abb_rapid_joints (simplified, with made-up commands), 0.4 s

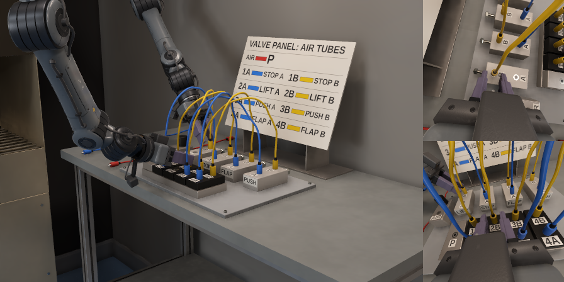R joints 3 32 -84 70 36 18 36, 287 -81 76, 66 66 -36, 71 -71 0, 28. L joints 7 43 -70 91 0 -20 36, 325 139 73, 42 -42 -80, -70 -71 0, 28. Torso joints 746. Base. Camera 488 -1406 472, -9 96 -25, 100 9 -1
T_ROB_R: MoveAbsJ [2.8,32.3,-84.3,70.1,36.0,17.6,35.6], v10, fine, tool0;
T_ROB_R: g_MoveTo 28.3;
T_ROB_L: MoveAbsJ [6.8,43.3,-69.8,91.0,-0.1,-19.9,35.6], v10, fine, tool0;
T_ROB_L: g_MoveTo 28.1;
Set_torso [745.9];
Set_base [0.0,0.0,0.0];

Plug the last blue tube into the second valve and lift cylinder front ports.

T_ROB_R: MoveAbsJ [0.4,44.2,-88.4,84.4,39.6,13.2,33.8], v200, fine, tool0;
T_ROB_L: MoveAbsJ [6.3,54.4,-70.2,107.0,-7.2,-26.4,35.7], v200, fine, tool0;
